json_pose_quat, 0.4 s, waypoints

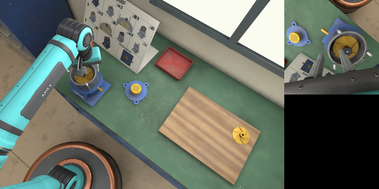R 551 -73 205, 0 0 -100, -47 88 -1, 38. Camera 226 -367 922, 36 8 -93, 27 -96 2
{"arm": {"position": [0.551, -0.073, 0.205], "rotation": [0.001, -0.240, 0.971, -0.002], "gripper": 0.038}}

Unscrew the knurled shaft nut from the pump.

{"arm": {"position": [0.541, -0.029, 0.206], "rotation": [0.002, -0.230, 0.973, 0.003]}}
